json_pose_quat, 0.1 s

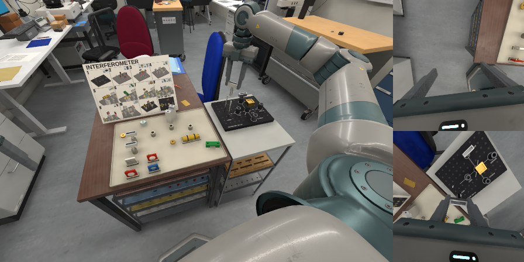R 589 -511 957, 0 1 -100, -91 -42 0, 48. L 561 330 937, 0 0 -100, -1 -100 0, 128. Camera 123 -41 1339, 58 -34 -74, -50 -86 0
{"right": {"position": [0.589, -0.511, 0.957], "rotation": [0.003, -0.844, 0.537, 0.003], "gripper": 0.048}, "left": {"position": [0.561, 0.330, 0.937], "rotation": [0.000, -1.000, 0.003, 0.000], "gripper": 0.128}}

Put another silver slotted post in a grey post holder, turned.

{"right": {"position": [0.575, -0.568, 0.957], "rotation": [-0.001, -0.788, 0.615, -0.001], "gripper": 0.038}}
